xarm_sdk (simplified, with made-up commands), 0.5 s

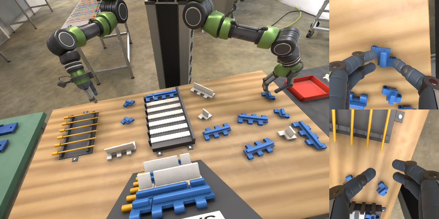R 458 -182 122, -6 -7 -100, -68 -73 9, 27, tips 0 -22 145, 12 21 146, -12 21 146. L 132 571 46, 1 -9 -100, -16 98 -9, 25, tips 0 22 145, 12 -20 146, -12 -21 146. Base. Camera 778 328 576, -57 -29 -77, -35 93 -10
right.set_servo_cartesian([457.5, -181.9, 122.4, 174.9, -0.1, -42.7])
right.set_gripper_position(180)
right.move_thumb(0.0, -22.4, 145.1)
right.move_index(11.5, 21.4, 146.4)
right.move_middle(-11.5, 21.4, 146.4)
left.set_servo_cartesian([132.1, 570.8, 45.6, -175.0, -0.1, -170.7])
left.set_gripper_position(171)
left.move_thumb(0.0, 21.9, 145.0)
left.move_index(11.5, -20.4, 146.3)
left.move_middle(-11.5, -20.8, 146.4)
base.move(0.0, 0.0, 0.0)

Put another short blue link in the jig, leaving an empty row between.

right.set_servo_cartesian([457.6, -182.0, 122.4, 174.9, -0.1, -42.7])
right.set_gripper_position(178)
right.move_thumb(0.0, -22.4, 145.0)
right.move_index(11.5, 20.8, 145.8)
right.move_middle(-11.5, 20.8, 145.8)
left.set_servo_cartesian([131.2, 567.5, 28.2, -175.0, 0.3, -170.2])
left.set_gripper_position(75)
left.move_thumb(0.0, 15.4, 145.0)
left.move_index(11.5, -12.6, 146.3)
left.move_middle(-11.5, -12.9, 146.4)
base.move(0.1, 0.2, 0.0)
